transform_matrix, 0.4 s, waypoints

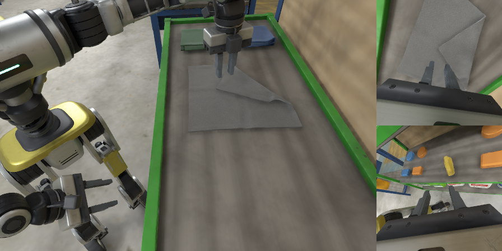R 304 20 913, 8 74 -66, 85 -40 -34, 46. L 346 435 1088, 3 -1 -100, 47 88 1, 26. Camera 637 2 1449, -48 46 -75, 72 69 -4
right matrix: 0.520 0.850 0.082 0.304 0.536 -0.399 0.744 0.020 0.665 -0.343 -0.663 0.913; gripper: 0.046
left matrix: -0.883 0.469 0.026 0.346 0.469 0.883 -0.006 0.435 -0.026 0.007 -1.000 1.088; gripper: 0.026

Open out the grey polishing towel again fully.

right matrix: 0.519 0.851 0.082 0.303 0.536 -0.399 0.744 0.020 0.666 -0.342 -0.663 0.914
left matrix: -0.952 0.229 0.204 0.331 0.226 0.973 -0.040 0.457 -0.208 0.008 -0.978 1.035
